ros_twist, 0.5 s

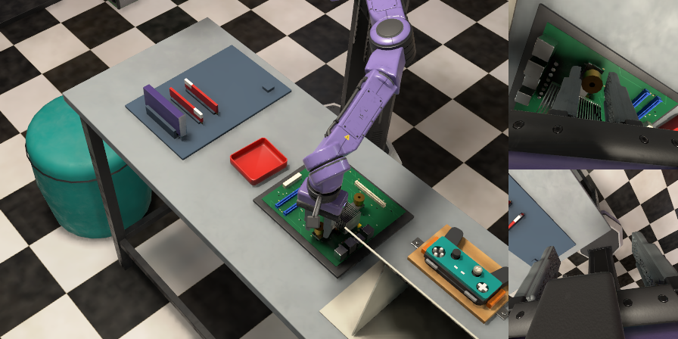R 544 -41 333, 0 0 -100, 0 -100 0, 94. L 359 770 69, 0 0 -100, 73 -68 0, 32. Base. Camera 733 1596 1325, -17 -62 -76, -96 27 0

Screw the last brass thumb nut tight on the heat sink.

right_twist: {linear: {x: 0.000, y: 0.000, z: 0.000}, angular: {x: 0.00, y: 0.00, z: 0.00}}
right_gripper: {position: 0.094}
left_twist: {linear: {x: 0.001, y: 0.000, z: 0.001}, angular: {x: 0.00, y: 0.00, z: 1.74}}
left_gripper: {position: 0.032}
cmd_vel: {linear: {x: 0.000, y: 0.000}, angular: {z: 0.000}}
